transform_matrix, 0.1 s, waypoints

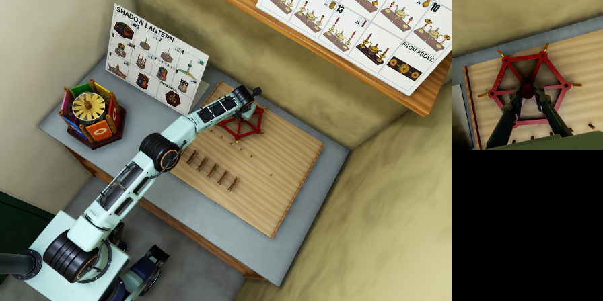R 799 -128 52, 29 0 -96, 0 -100 0, 27. Base. Camera 156 -275 1321, 34 9 -93, 53 -84 12
matrix: 0.956 0.003 0.295 0.799 0.004 -1.000 -0.003 -0.128 0.295 0.004 -0.956 0.052; gripper: 0.027
base: 0.000 0.000 0.000

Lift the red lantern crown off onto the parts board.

matrix: 0.956 0.003 0.295 0.799 0.004 -1.000 -0.003 -0.128 0.295 0.004 -0.956 0.044; gripper: 0.000
base: 0.000 0.001 0.000
